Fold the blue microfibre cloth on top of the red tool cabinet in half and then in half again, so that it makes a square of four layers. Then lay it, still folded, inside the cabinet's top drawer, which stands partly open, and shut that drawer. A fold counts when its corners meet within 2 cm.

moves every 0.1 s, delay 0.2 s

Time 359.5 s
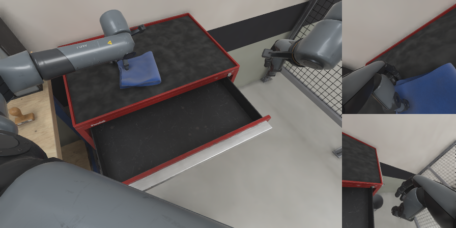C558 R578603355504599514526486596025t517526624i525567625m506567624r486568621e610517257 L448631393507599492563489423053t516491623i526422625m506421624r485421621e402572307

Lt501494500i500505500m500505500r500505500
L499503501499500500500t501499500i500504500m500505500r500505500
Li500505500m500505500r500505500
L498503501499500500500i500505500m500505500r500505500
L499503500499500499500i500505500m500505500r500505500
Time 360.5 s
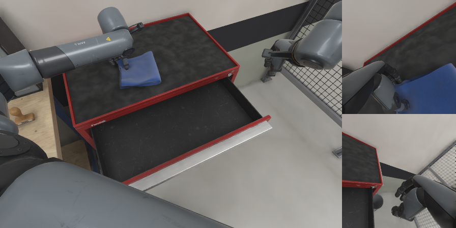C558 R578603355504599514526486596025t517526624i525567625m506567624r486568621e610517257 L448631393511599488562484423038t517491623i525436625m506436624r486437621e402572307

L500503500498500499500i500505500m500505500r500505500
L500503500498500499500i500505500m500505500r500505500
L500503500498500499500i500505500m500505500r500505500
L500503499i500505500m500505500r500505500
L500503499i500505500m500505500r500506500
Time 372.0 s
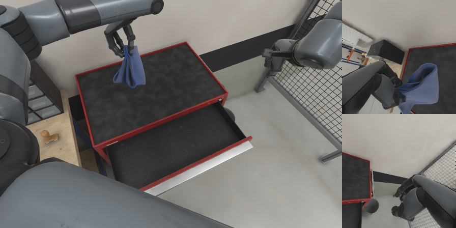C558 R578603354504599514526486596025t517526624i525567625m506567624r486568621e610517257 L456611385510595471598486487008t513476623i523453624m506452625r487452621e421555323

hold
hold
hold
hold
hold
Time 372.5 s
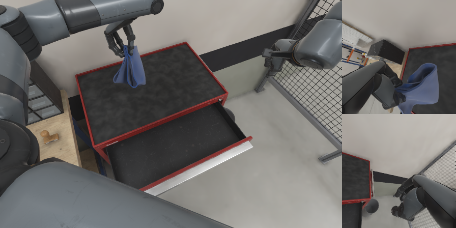C558 R578603354504599514526486596025t517526624i525567625m506567624r486568621e610517257 L456611385510595471598486487008t513476623i523453624m506452625r487452621e421555324

hold
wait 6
L504500497500507500500e498494500
L508501494500515499500e493490497
L509501492501518499500e490486495
L509501492501518499500e492486497
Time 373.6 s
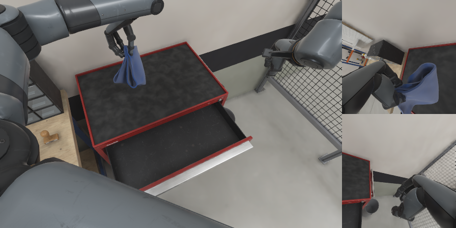C558 R578603354504599514526486596025t517526624i525567625m506567624r486568621e610517257 L457611385508595471598486483008t513476623i523453624m506452625r487452621e421554323

L509501492500518499500e493490496
L509501492500518499500
L509500493501518499500
L508502492500518499500
L508502492500518498500
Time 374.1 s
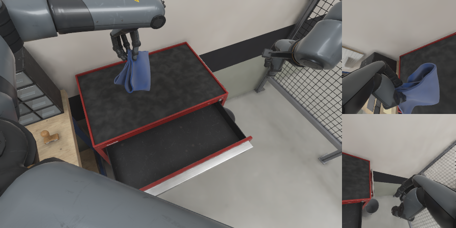C558 R578603355504599514526486596025t517526624i525567625m506567624r486568621e610517257 L461612381500595470586485451008t515476623i523453624m506452625r487452621e416549321

L509502492500518498500
L511502491500518499500
L514502489500518499500
L515503488499518499500
L516503487499518500500
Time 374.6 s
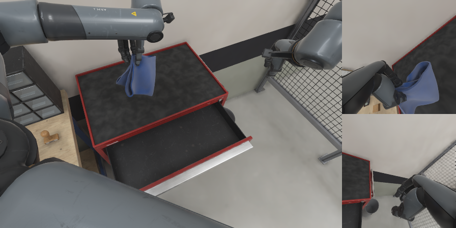C558 R578603355504599514526486596025t517526624i525567625m506567624r486568621e610517257 L466613377491596472564484425008t516476623i524453624m506452625r487452621e412548319

L517503487499518500500
L517504487499518499500
L516504487499517499500
L515504487499517499500
L516504487499518499500
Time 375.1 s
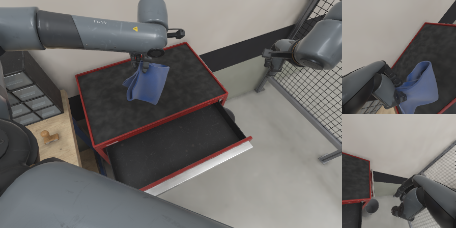C558 R578603354504599514526486596025t517526624i525567625m506567624r486568621e610517257 L475615370483595476534483408008t517476624i524452624m506452625r487452621e411549318

L517504486499519499500
L516503486499518500500
L515503486499518500500
L514504485499518499500
L513504485500518500500
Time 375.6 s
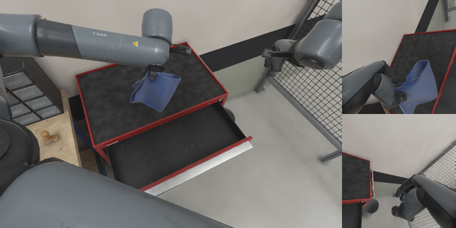C558 R578603355504599514526486596025t517526624i525567625m506567624r486568621e610517257 L483617363476595481502481402008t517476624i524452624m506452625r487452621e410550317

L511504485500518500500
L511503485500518500500
L511503485500518500500
L511503485499518500500
L511504485499518500500
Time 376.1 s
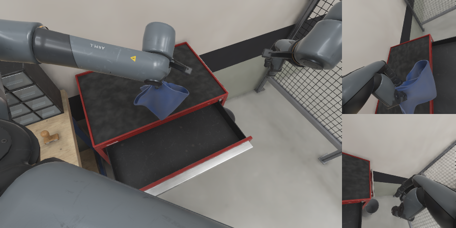C558 R578603355504599514526486596025t517526624i525567625m506567624r486568621e610517257 L490620355470595491469481407007t518476623i524452624m506452625r487452621e409551317

L511504484500518500500e499499500
L510504484500518500500e499497501
L509504484499518500500
L509505485500518500500
L508507484500518501500
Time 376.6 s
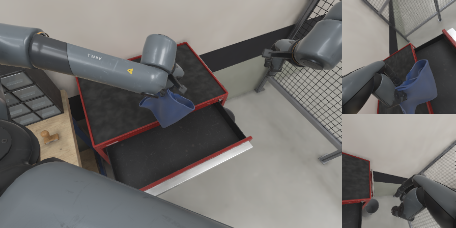C558 R578603354504599514526486596025t517526624i525567625m506567624r486568621e610517257 L496622347468595501439480423007t519475623i524451624m506452625r487452621e408551316

L508513479500518500500
L508518473500518499500
L506523470501518499500
L504526472501517500500
L501528476501514499500
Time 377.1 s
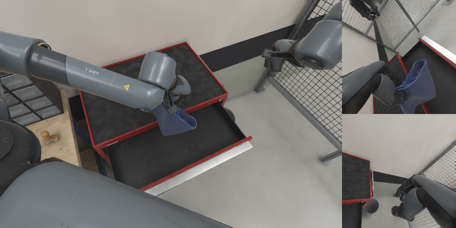C558 R578603354504599514526486596025t517526624i525567625m506567624r486568621e610517257 L501628337470595512417480448007t519475623i524451624m506452625r487452621e407554315

L498529482501509498500
L496527488501505498500
L495525491
L495521494500500498500e498509496
L496516496
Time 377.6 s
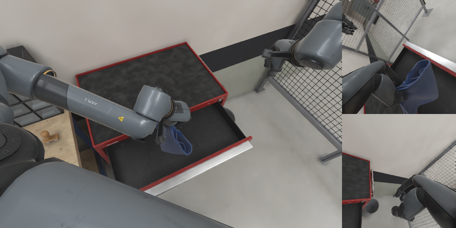C558 R578603355504599514526486596025t517526624i525567625m506567624r486568621e610517257 L501643326475595521407483466007t519475623i524451624m506452625r487452621e406563313

L498509498
hold
hold
hold
hold
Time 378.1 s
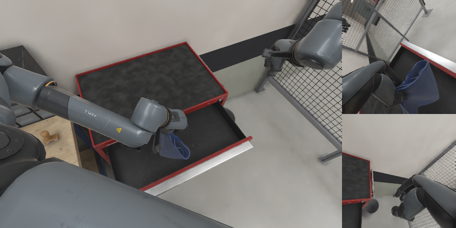C558 R578603355504599514526486596025t517526624i525567625m506567624r486568621e610517257 L500650324477595521407485466007t519475623i524451625m506452625r487452621e405566311

L500500500500501500500
hold
hold
hold
hold
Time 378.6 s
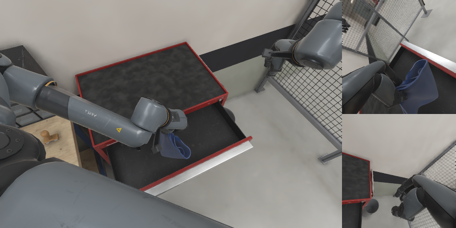C558 R578603354504599514526486596025t517526624i525567625m506567624r486568621e610517257 L500650324477595521407485467007t519475623i524451625m506452625r487452621e405566311

hold
hold
hold
hold
hold
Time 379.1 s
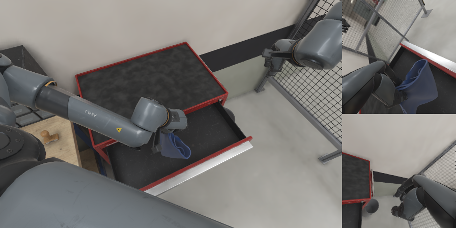C558 R578603354504599514526486596025t517526624i525567625m506567624r486568621e610517257 L500650324477595521407485467007t520475623i524451625m506452625r487452621e405566311

hold
hold
hold
hold
L501510500
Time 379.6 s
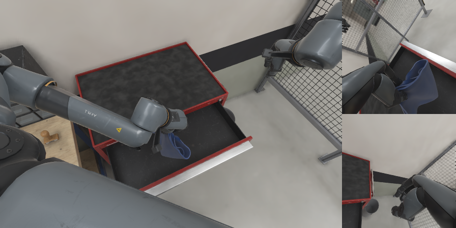C558 R578603354504599514526486596025t517526624i525567625m506567624r486568621e610517257 L500650324477595521407485467007t520475623i524451625m506452625r487452621e405566311

L503520502
L506526505500500499500
L510526508
L514524512499500499500
L515523514498500499500
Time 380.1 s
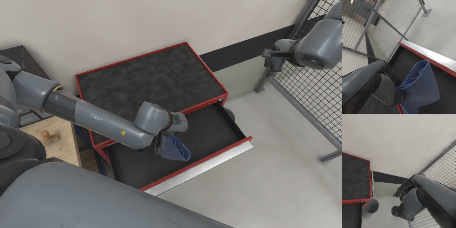C558 R578603355504599514526486596025t517526624i525567625m506567624r486568621e610517257 L501657326477595521407485467007t519475623i524451625m506452625r487452621e407571312

L515521516498500498500
L515521518498500499500
L515521518497500500500e521508508
L516520517497500500500e523508508
L517520516497500500500e524509507
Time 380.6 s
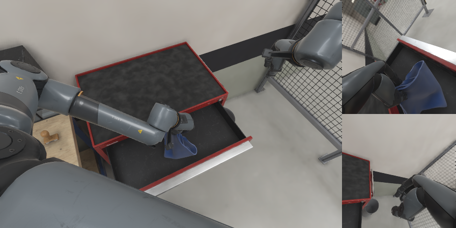C558 R578603354504599514526486596025t517526624i525567625m506567624r486568621e610517257 L509670334479596517407485466007t520475623i524451625m506452625r487452621e416580314

L518521515497500500500e525510506
L518520516497500501500
L518520514497500501500t499477494
L519519514497500501500
L520519514497500501500
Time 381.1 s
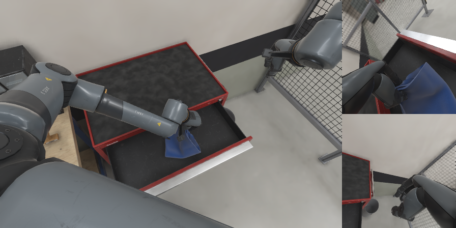C558 R578603354504599514526486596025t517526624i525567625m506567624r486568621e610517257 L519681343477597511407482467007t520475623i524451625m506452625r487452621e430584318

L520518513497500501500
L519518512497500502500
L517517512498499502500
L516514510498499503500
L513511508498500503500
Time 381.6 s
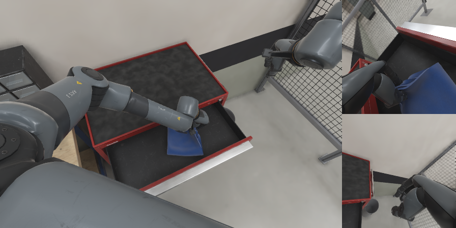C558 R578603354504599514526486596025t517526624i525567625m506567624r486568621e610517257 L529692350475597504408477468007t520474624i524451625m506452625r487452621e449589319

L511507506499500502500
L505504503
hold
hold
L500500500
